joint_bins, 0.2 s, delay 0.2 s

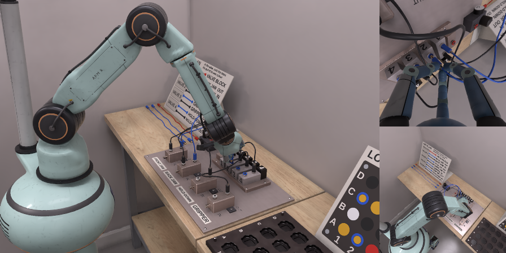R joints 37 36 113 81 45 -136, 506 -176 103, 58 40 -71, 63 33 70, 8, tips 0 -16 146, 9 5 147, -9 5 147. Torso joints 318. Camera -279 -1015 755, 53 73 -44, 81 -59 -2

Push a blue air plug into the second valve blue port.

128 129 129 129 128 127 9 128 128 128 128 128 128 128 128 128 128
